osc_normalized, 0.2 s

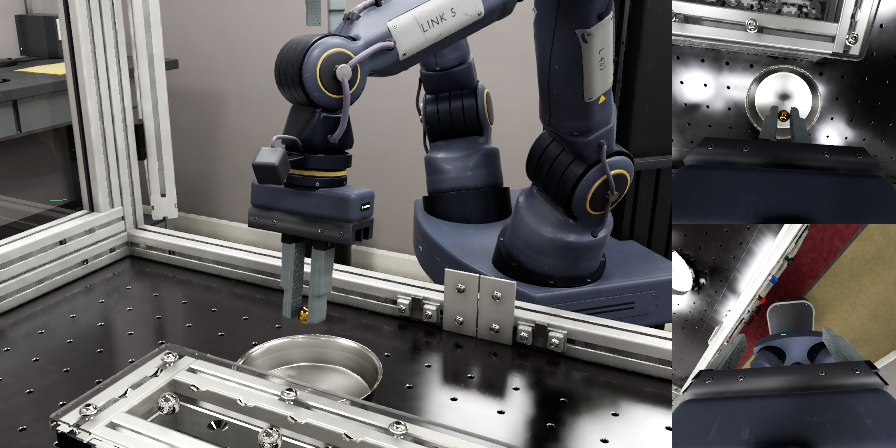R 374 44 349, 0 0 -100, 0 -100 0, 110. L 498 429 113, 12 12 -98, 72 -69 0, 17. Camera 642 1082 432, -25 -91 -33, -96 27 -1

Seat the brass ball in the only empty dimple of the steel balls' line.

[0.000, 0.000, 0.000, 0.000, 0.000, 0.000, -1.00, -0.001, 0.001, 0.011, 0.000, 0.000, 0.000, 0.75]
